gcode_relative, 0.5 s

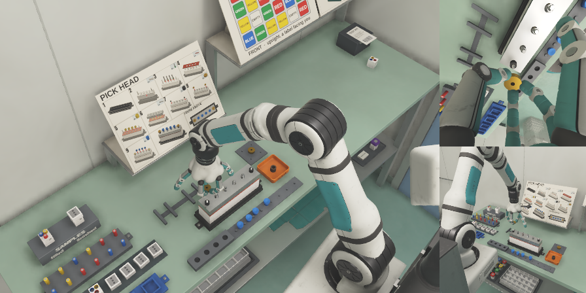R 563 -5 186, 0 0 -100, -85 53 0, 20, tips 0 -17 145, 89 -29 145, 11 15 146, -11 15 145, -90 -29 145. Camera -5 597 1409, 41 -48 -78, -76 -65 0

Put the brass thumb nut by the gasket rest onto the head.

G91 G1 X-4.0 Y4.4 Z-26.9 A-0.1 B-0.1 C16.9 S5.7
M100 (ring) -0.2 1.1 0.5
M100 (little) 1.0 0.3 0.6
